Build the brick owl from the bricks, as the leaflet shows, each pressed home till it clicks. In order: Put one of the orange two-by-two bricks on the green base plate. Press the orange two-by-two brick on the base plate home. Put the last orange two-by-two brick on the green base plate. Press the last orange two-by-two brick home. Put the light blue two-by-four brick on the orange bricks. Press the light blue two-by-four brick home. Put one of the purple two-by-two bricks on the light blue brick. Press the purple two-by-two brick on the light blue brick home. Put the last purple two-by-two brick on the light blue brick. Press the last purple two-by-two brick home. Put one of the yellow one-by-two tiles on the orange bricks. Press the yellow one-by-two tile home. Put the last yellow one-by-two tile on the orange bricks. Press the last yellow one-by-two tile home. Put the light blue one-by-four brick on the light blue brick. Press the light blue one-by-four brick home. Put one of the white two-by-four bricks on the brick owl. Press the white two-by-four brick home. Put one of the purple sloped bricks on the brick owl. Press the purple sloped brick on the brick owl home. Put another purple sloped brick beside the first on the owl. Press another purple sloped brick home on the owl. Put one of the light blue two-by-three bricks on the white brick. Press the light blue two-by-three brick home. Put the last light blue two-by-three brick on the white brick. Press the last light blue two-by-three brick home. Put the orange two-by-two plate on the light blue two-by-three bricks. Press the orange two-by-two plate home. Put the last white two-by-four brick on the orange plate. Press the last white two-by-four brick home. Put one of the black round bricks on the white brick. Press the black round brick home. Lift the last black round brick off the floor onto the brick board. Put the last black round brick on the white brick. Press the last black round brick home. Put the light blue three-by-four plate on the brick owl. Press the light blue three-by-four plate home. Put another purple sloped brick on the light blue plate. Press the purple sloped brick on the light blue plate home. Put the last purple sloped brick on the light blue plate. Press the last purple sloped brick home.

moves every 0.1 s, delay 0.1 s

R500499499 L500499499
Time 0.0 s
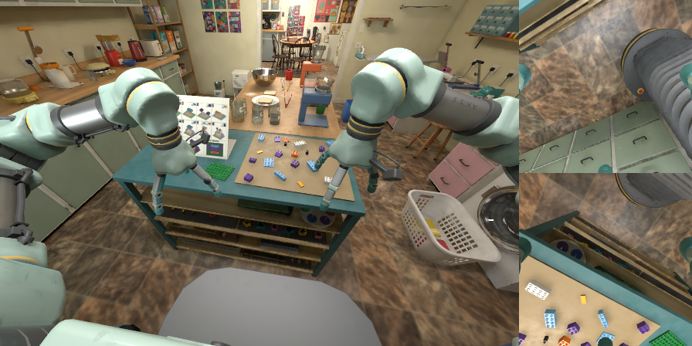C544 R550581324500600500401500514142t500418647i571541647m429541647e612540296 L453588325500600500599500486142t500582647i571459647m429459647e387545308 E508544

L489499499
L472499499
L455499500
R500498498 L445498500
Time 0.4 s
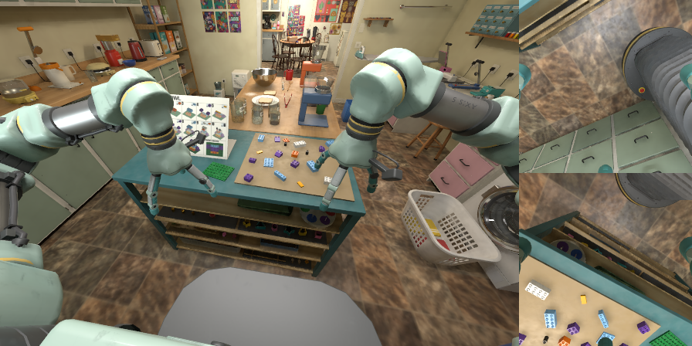C544 R550581324500600500401500514142t500418647i571541647m429541647e612540296 L447588325500600500599500486142t500582647i571459647m429459647e382545303 E508544

L442498500
L441498500
L442498500
L443498500
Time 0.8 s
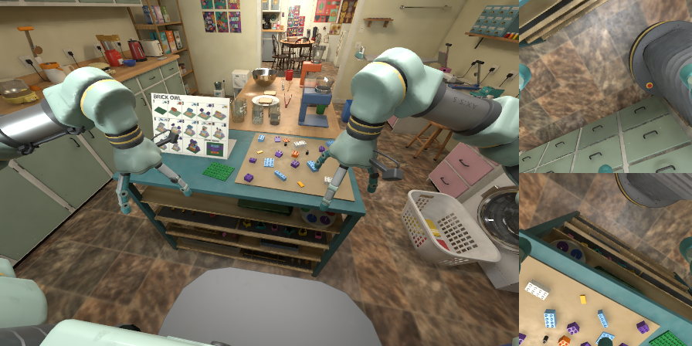C544 R550581324500600500401500514142t500418647i571541647m429541647e612540296 L429587326501600500599499486142t500582647i571459647m429459647e371545288 E508544

L443498500
L442498500
L452498500
L470498500
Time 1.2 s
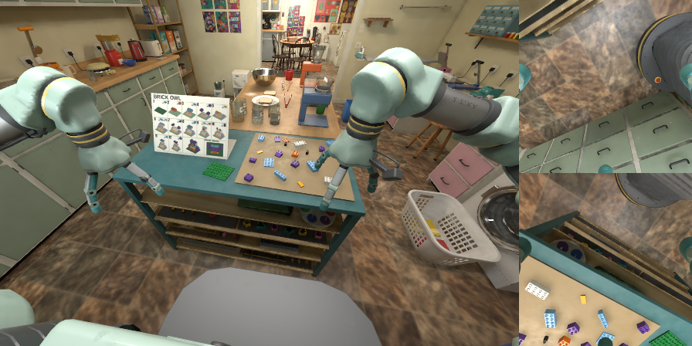C544 R550581324500600500401500514142t500418647i571541647m429541647e612540296 L411587326501600500599499486142t500582647i571459647m429459647e365547276 E508544

L487499499
hold
hold
hold
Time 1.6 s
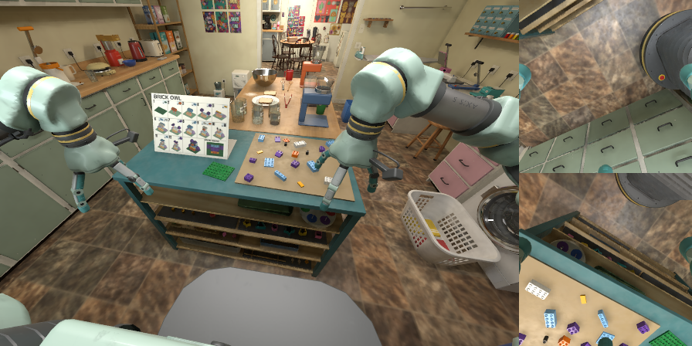C544 R550582324500600500401500515142t500418647i571541647m429541647e612541296 L407589328500600500599500485142t500582647i571459647m429459647e363549276 E508544

hold
hold
hold
L501497498
hold
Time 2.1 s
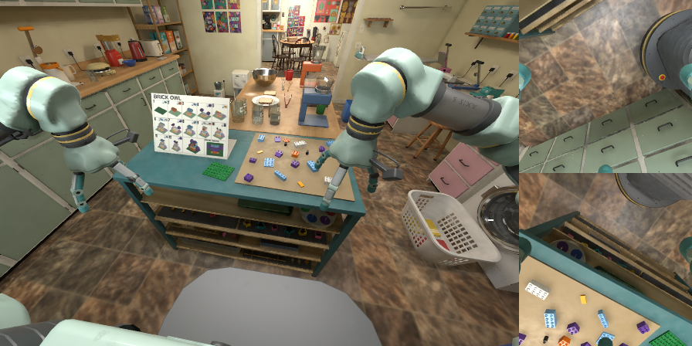C544 R550582324500600500401500515142t500418647i571541647m429541647e611541296 L406589328500600500599500485142t500582647i571459647m429459647e363549276 E508544

hold
L501497498
hold
hold
hold
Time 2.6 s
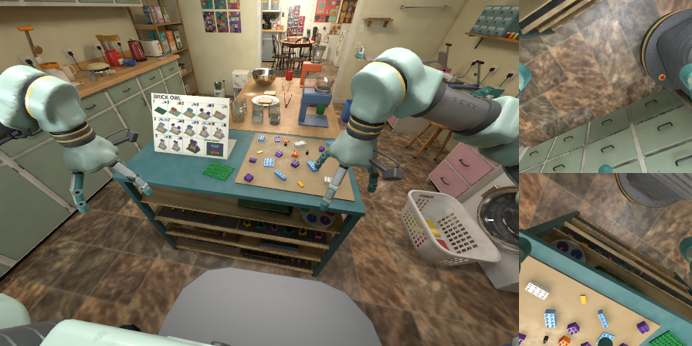C544 R551581324500600500401500514142t500418647i571541647m429541647e612540296 L407587326500600500599500486142t500582647i571459647m429459647e364547274 E508544

hold
B505501500
B514503500
B524505500
B533507500
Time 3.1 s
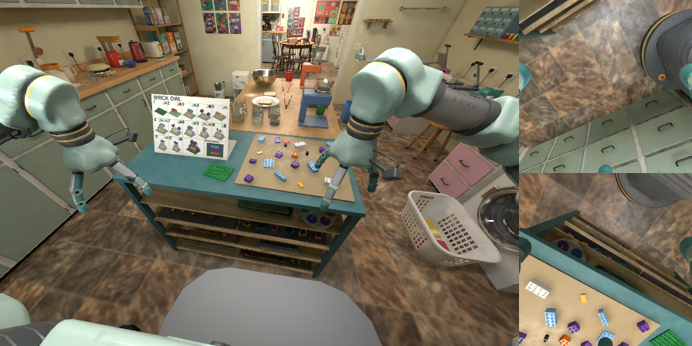C544 R550580327500600500401500514142t500418647i571541647m429541647e612540302 L407586329500600500599500486142t500582647i571459647m429459647e364547280 E508544

L501501504 B540509499
B546511499
B550512500
B552512500
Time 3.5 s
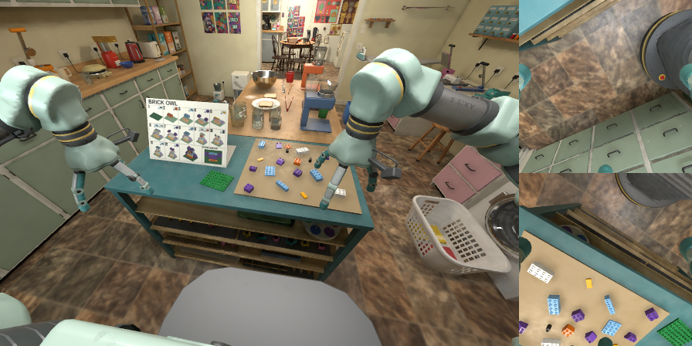C543 R551582334500600500401500513142t500418647i571541647m429541647e612541308 L407589335500600499599500487142t500582647i571459647m429459647e364548285 E508544

B552512499
B550511499
B546510500
B540509500
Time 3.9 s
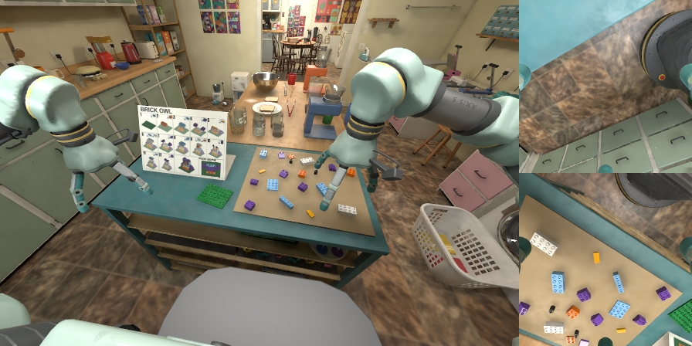C543 R552584330500600500401500514142t500418647i571541647m429541647e614543303 L409591333500600500599500486142t500582647i571459647m429459647e365550283 E508544

B532507500
B523505500
B513503500
B504501502
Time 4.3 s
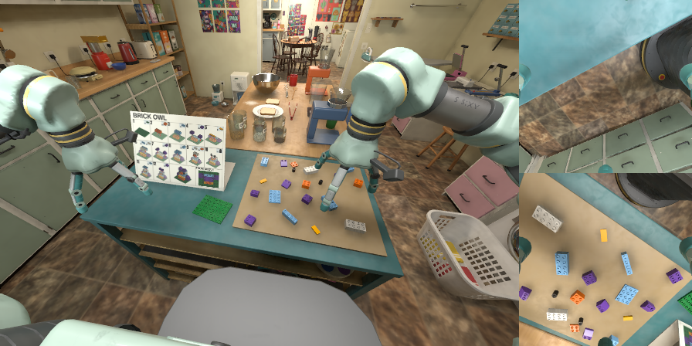C544 R549578329500600499401500514142t500418647i571541647m429541647e611537300 L406584331500600499599500486142t500582647i571459647m429459647e362544279 E508544

B500500512
R501499497 B499500526
B500500541
B500500554
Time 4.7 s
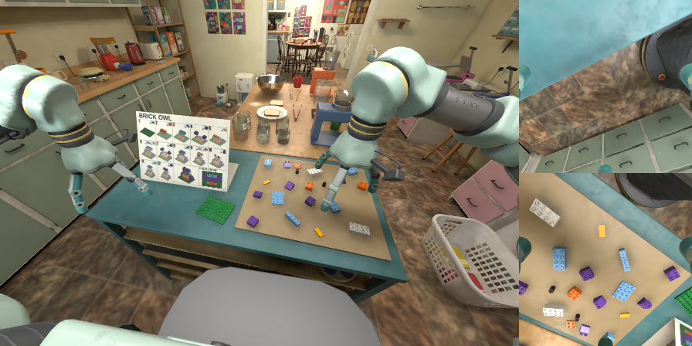C544 R544578328500600500401500511142t500418647i571541647m429541647e605538304 L401584326500600500599500489142t500582647i571459647m429459647e358545271 E508544

B500500564
B500500571
B500500574
B500500575
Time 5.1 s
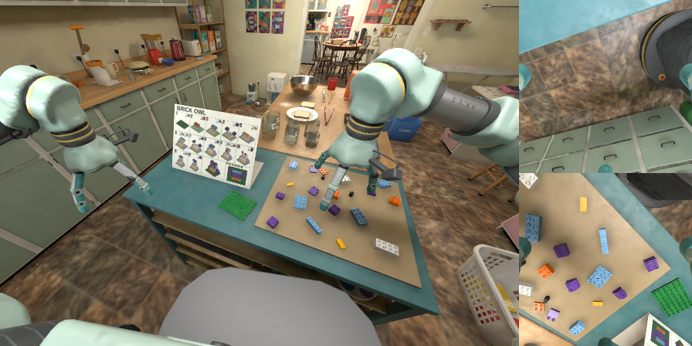C542 R539579332500600500400500509142t500418647i571541647m429541647e600538310 L396585327500600499600500491142t500582647i571459647m429459647e354545268 E508544

B500500572
B500500567
B500500558
B500500546
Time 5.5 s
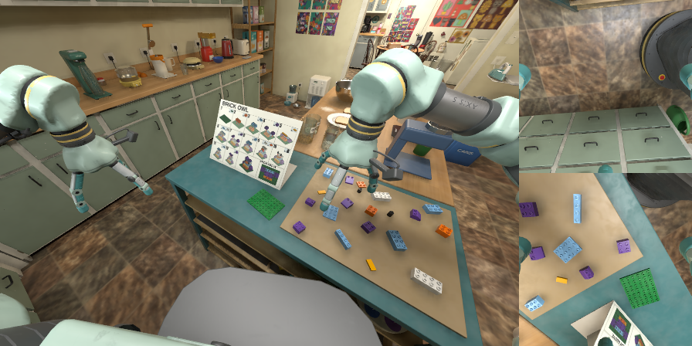C544 R546581326500600500401500510142t500418647i571541647m429541647e608540302 L403587323500600500599500490142t500582647i571459647m429459647e361547267 E508544

B500500532
B500500517
hold
hold
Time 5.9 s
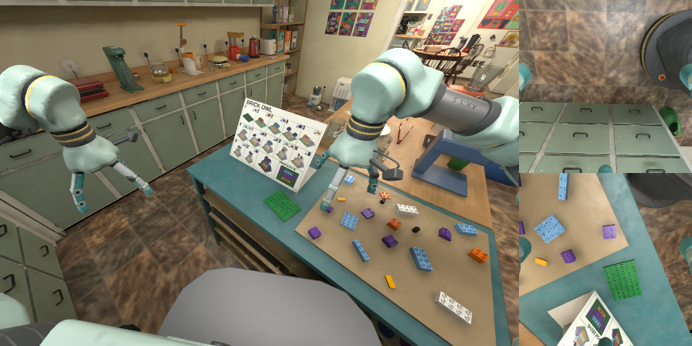C543 R550583328500600500401500514142t500418647i571541647m429541647e612542300 L406589331500600500599500486142t500582647i571459647m429459647e363549279 E508544

hold
hold
hold
hold
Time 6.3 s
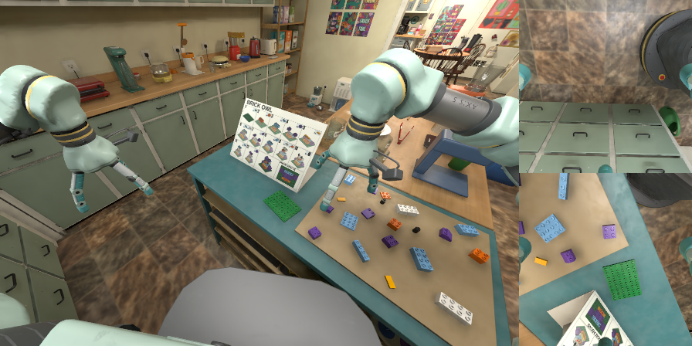C543 R553582323500600500401500515142t500418647i571541647m429541647e614541294 L410588328500600500599500485142t500582647i571459647m429459647e365548276 E508544

E490502
E465506
E431511
E400516
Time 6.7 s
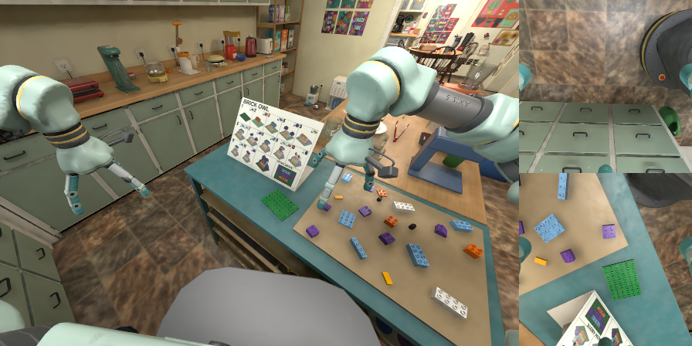C543 R551581324500600500401500513142t500418647i571541647m429541647e613541296 L408588326500600500599500486142t500582647i571459647m429459647e365548274 E504544

E383519
E383519
E403515
E437510
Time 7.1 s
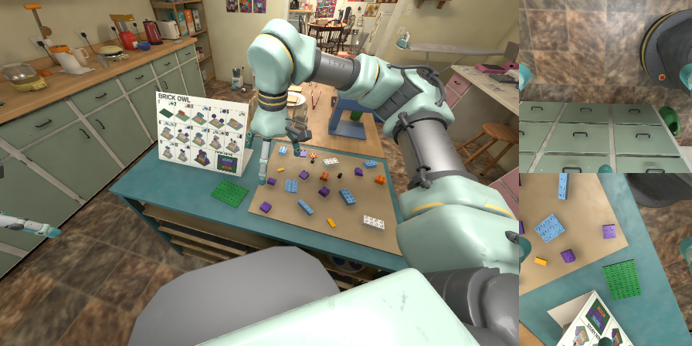C547 R504580338500600500404500472142t500418647i571541647m429541647e572539338 L372586281500600500596500528142t500582647i571459647m429459647e354546216 E477549

hold
hold
hold
hold
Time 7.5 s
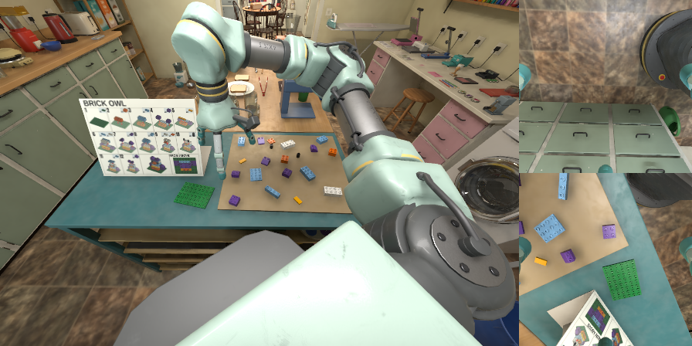C550 R478578335500600500415500448142t500418647i571541647m429541647e544537352 L366584246500600500585500552142t500582647i571459647m429459647e365544178 E468550

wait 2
R512508511500499500500t500503500i497499500m503499500
R522517523500497500500t500512500i490494500m510494500
R531525533500496500500i490494500m510494500
R534528537500495500500t500510499i491495499m509495499
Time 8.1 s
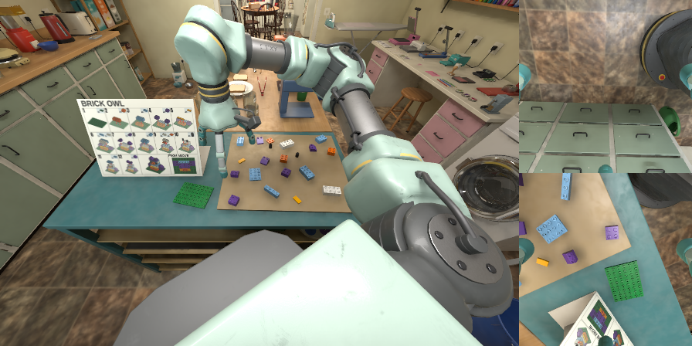C550 R481581339500600500416500446131t500426647i564537647m436537647e549540353 L366585245500600500585500553142t500582647i571459647m429459647e366544177 E468550

R536529537500495500500t500506500i491495500m509495500
R535529537500495500500t500505500i490494500m510494500
R535530537501495500500t500505500i490494500m510494500
R535530537501495500500t500507500i490494500m510494500
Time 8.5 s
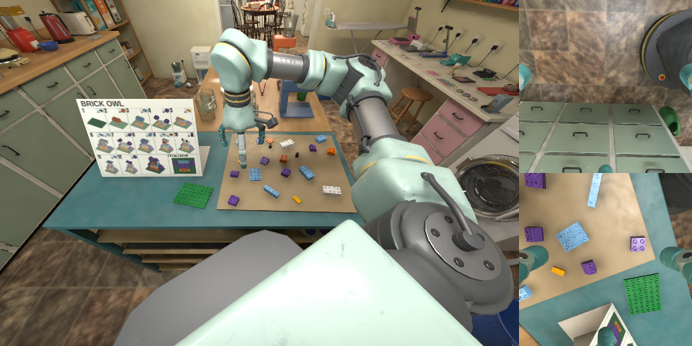C550 R490589355500600499419500441107t500435647i552530647m448530647e560543357 L365582249500600500585500553142t500582647i571459647m429459647e365543181 E468550

R536530538501495500500t500508500i490494500m510494500
R535530538500495500500t500508500i490494500m510494500
R535530539500495500500t500508500i490494500m510494500
R534530538500495500500t500509500i496498500m504498500
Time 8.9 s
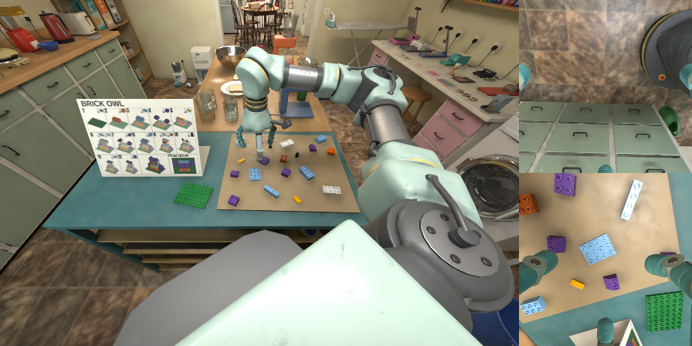C550 R502600363500600500422500437082t500445647i540523647m460523647e571549350 L366584245500600500585500553142t500582647i571459647m429459647e366544177 E468550

R535529538501495500500t500509500i495497500m505497500
R535529537501495500500t500511500
R535528537501495500500t500503500i494496499m506496499
R534529537501496500500t500510498i484491496m516491496
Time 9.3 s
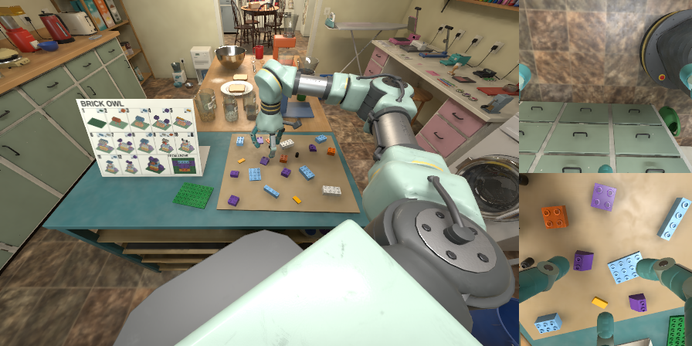C550 R511608379500600500426500432065t500457647i534520647m466520647e577551352 L365582249500600500585500553142t500582647i571459647m429459647e365543181 E468550

R534529537501496500500t500503499i497499499m503499499
R533528535501496500500t500502500i505503501m495503501
R524519525
R514511514500498500500
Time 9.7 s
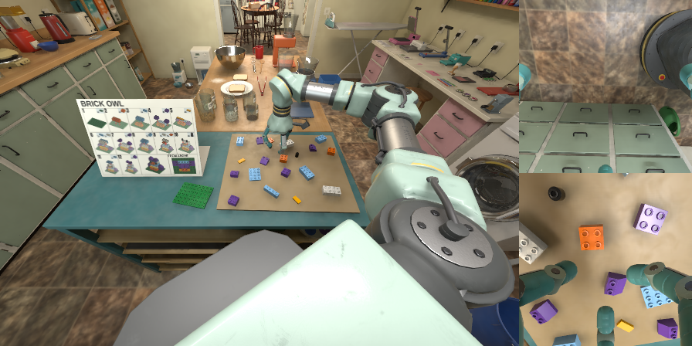C550 R521617391500600500429500429057t500461646i531518646m469518646e579554351 L365582249500600500585500553142t500582647i571459647m429459647e365543181 E468550

hold
hold
hold
hold
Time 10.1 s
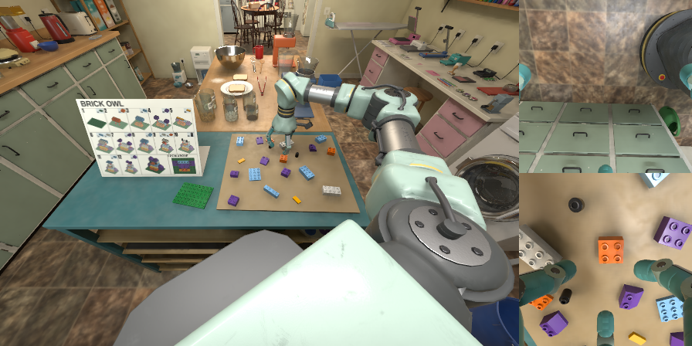C550 R523619393500600500430500428062t500461646i533519647m467519647e579555351 L365582249500600500585500553142t500582647i571459647m429459647e365543181 E468550

hold
hold
R501498499
R501497498
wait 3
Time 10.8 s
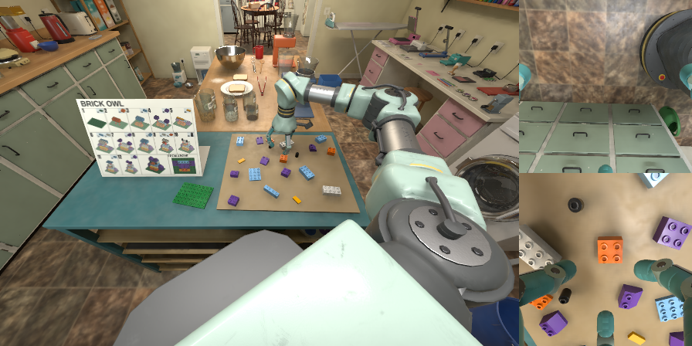C550 R523619393500600500430500428062t500461646i533519647m467519647e579555351 L365582249500600500585500553142t500582647i571459647m429459647e365543181 E468550

hold
Rm485509501
hold
Rm485509500
Rm485509498
